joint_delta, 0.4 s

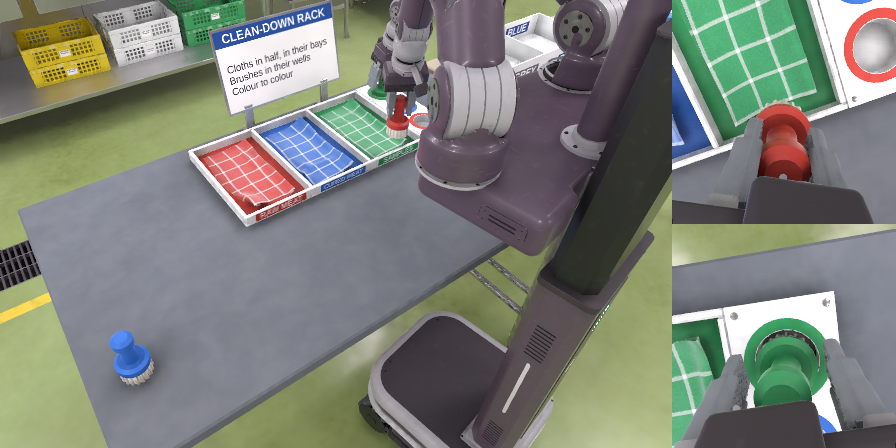R joints 7 54 24 72 -1 13 1, 583 -255 67, 30 -4 -95, -13 -99 0, 62. L joints -40 40 15 103 -1 9 2, 389 -90 127, 16 -13 -98, -64 -77 0, 34. Torso joints 780. Base. Camera -235 752 758, 50 -51 -70, -71 -71 1

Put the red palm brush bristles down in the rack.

R497451507538497505506500 L500499500501500500500494 B500500500
